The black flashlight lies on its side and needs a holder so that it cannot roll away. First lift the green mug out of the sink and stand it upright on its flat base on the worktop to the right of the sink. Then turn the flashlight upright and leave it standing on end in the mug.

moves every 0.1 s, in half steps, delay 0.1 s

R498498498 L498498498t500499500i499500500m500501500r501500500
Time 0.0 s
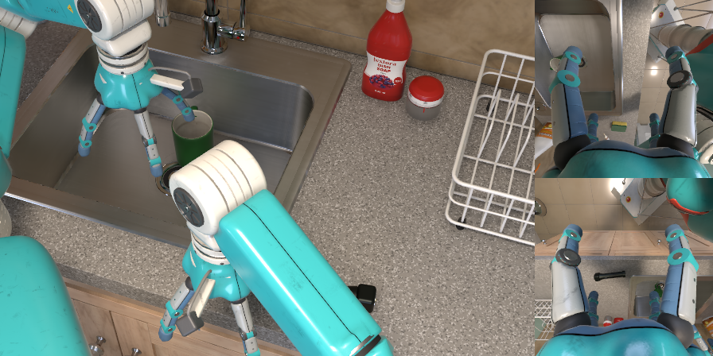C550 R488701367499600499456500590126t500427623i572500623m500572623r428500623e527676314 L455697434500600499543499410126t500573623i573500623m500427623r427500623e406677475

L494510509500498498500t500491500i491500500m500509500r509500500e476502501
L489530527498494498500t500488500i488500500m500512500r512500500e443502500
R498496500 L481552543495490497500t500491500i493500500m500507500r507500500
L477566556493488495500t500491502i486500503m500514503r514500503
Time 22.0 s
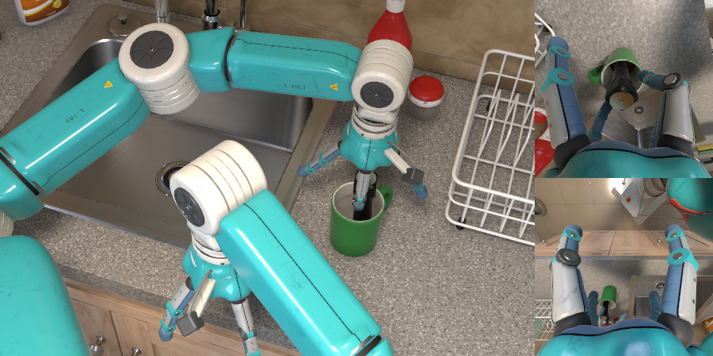C550 R488700367499600499456500590126t500427623i572500623m500572623r428500623e527676314 L533726436498600500481499402058t500536623i587500615m500464623r413500616e464683447

hold
Li504500497
hold
Lr494500495
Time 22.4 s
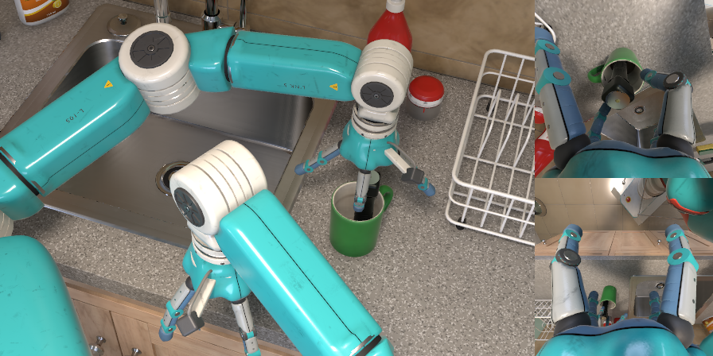C550 R488700367499600499456500590126t500427623i572500623m500572623r428500623e527676314 L533726436498600500481499402062t500538623i596500609m500463623r408500612e464683447

L498486498
L498468498r497500497
L498450500
L495442503r499500499
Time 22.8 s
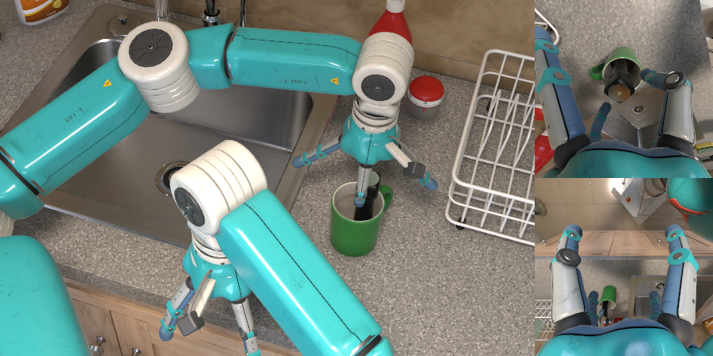C550 R488701367499600499456501590126t500427623i572500623m500572623r428500623e527676314 L533723436498600500481499402062t500538623i596500609m500462623r404500609e464681447

L479448517r498500498
L455460536r498500498
L437470550r497500497
L428474556
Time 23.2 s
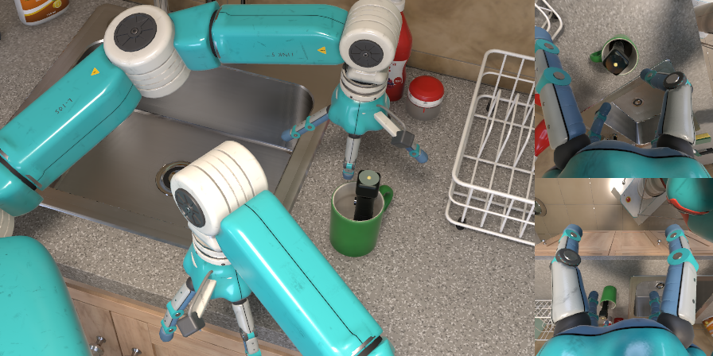C550 R488701367499600499456500590126t500427623i572500623m500572623r428500623e527676314 L528713440498600500481499402062t500538623i596500608m500462623r406500611e460677449

L430478556r498500498
L434482553
L446484544r498500498e449490531
L460486531r498500498
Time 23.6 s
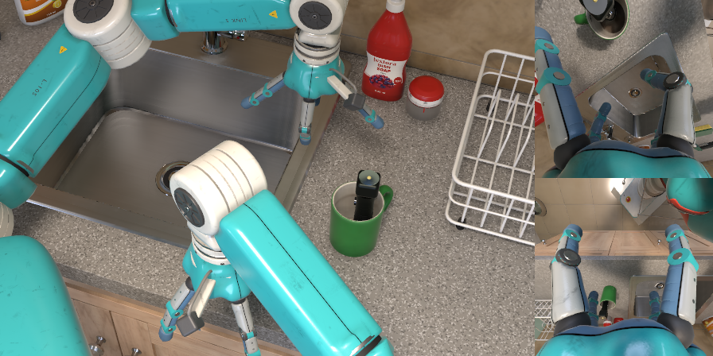C550 R488701367499600499456500590126t500427623i572500623m500572623r428500623e527677314 L512709454498600500481500402062t500538623i596500609m500462623r407500611e446675461

L475490518
hold
Lr498500498
L500496498
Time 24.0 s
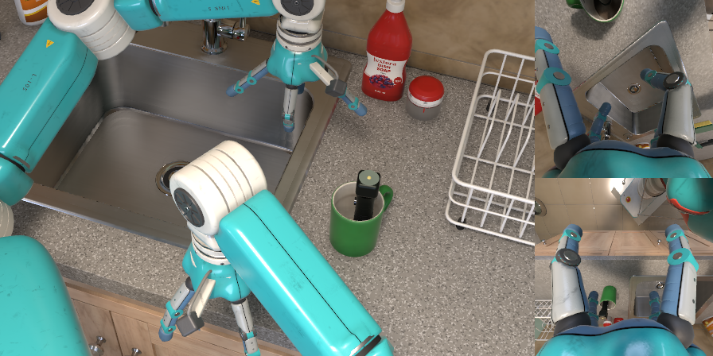C550 R488701367499600499456501590126t500427623i572500623m500572623r428500623e527677314 L508707457498600500481499402062t500538623i596500609m500462623r408500612e440674464

Lr498500498
Lr495500496
hold
hold
hold
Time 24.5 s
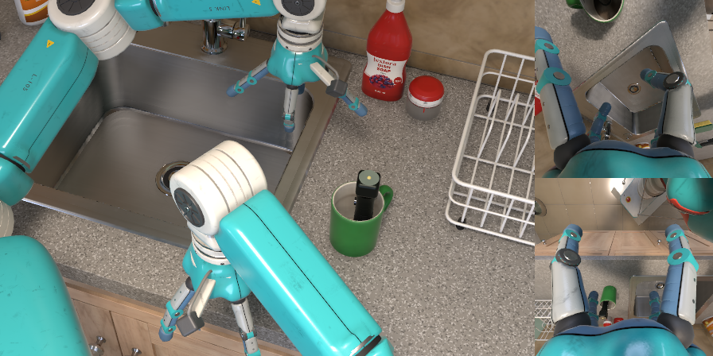C550 R488701367499600499456501590126t500427623i572500623m500572623r428500623e527677314 L508707457498600500481499402062t500538623i596500609m500462623r408500612e440674464

hold
hold
hold
hold
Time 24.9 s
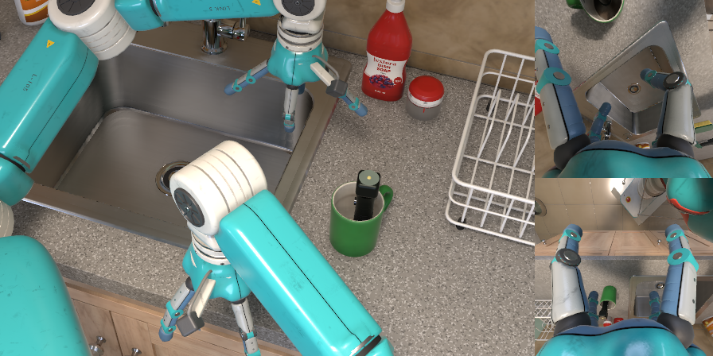C550 R488701367499600499456500590126t500427623i572500623m500572623r428500623e527677314 L508707457498600500481499402062t500538623i596500609m500462623r404500609e440674464

hold
hold
hold
hold
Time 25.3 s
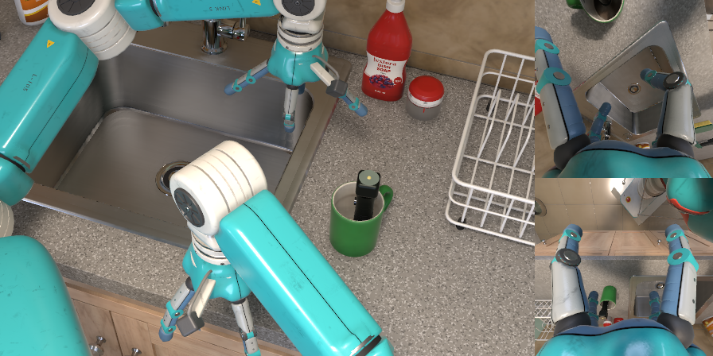C550 R488701367499600499456500590126t500427623i572500623m500572623r428500623e527677314 L508707457498600500481499402062t500538623i596500609m500462623r404500609e440674464

done
